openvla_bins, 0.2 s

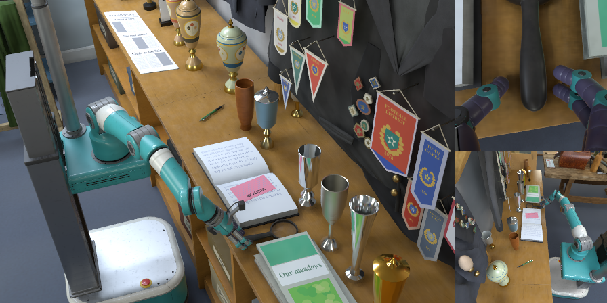R 48 255 1706, 64 53 56, 27 53 -80, 39, tips 0 -27 122, 10 26 123, -10 27 123. Camera 2079, -5 -77 -63

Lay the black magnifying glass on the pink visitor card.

128 128 128 128 128 128 71 128 130 128 128 126 128 128 126 128
